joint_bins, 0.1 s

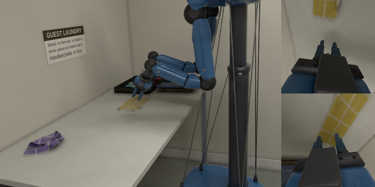R joints -20 6 107 3 -96 -109, 494 -57 91, 26 14 -96, 73 62 29, 45. L joints 6 -14 129 8 -85 -96, 442 223 116, 50 -8 -86, -86 0 -50, 28. Torso joints 728. Base. Camera -262 1768 601, 39 -88 -27, -92 -38 -8

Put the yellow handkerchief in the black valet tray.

125 135 119 126 125 119 121 128 128 128 128 128 128 75 128 128 128 128
